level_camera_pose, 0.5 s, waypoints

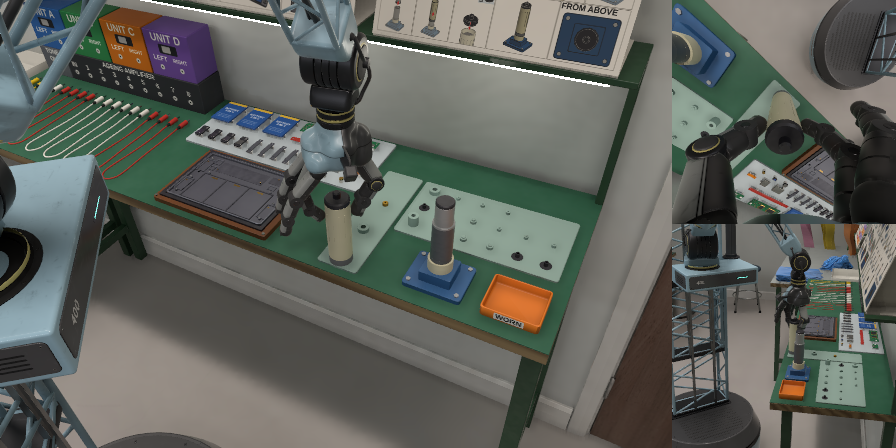R -35 651 782, -4 100 -1, -98 -4 -18, 44, tips 0 -35 175, 30 95 175, 0 32 178, -30 96 176. Base. Camera 773, -4 66 75, 100 6 0
R491663445496600499402496482044t500500500i500500500m500500500r500500500 B500500500

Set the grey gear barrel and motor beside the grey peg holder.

R497635444496600500400496497056t500494500i500529482m500507500r500528482
